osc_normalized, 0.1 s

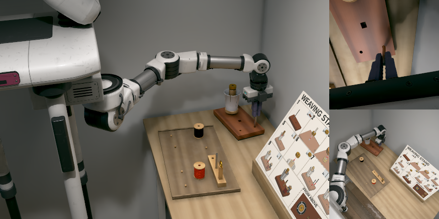R 857 219 934, 0 0 -100, 99 13 0, 7. Base. Camera 208 -1185 1857, 16 85 -51, 98 -21 -4

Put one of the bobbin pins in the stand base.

[0.002, 0.001, -0.012, 0.000, 0.000, 0.000, 0.92, 0.000, 0.000, 0.000]
